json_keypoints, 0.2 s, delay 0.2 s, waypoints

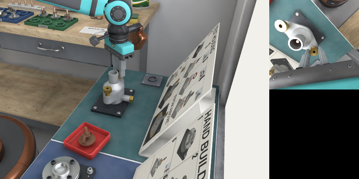R 618 344 96, 0 0 -100, -92 39 0, 27. Camera 1038 -320 569, -39 72 -57, 87 49 3
{"arm": {"points": [618.2, 344.3, 215.8, 639.6, 335.3, 95.7, 596.4, 353.7, 95.8]}}

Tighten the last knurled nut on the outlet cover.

{"arm": {"points": [617.6, 343.7, 216.9, 618.9, 334.0, 96.9, 616.2, 353.8, 96.9]}}
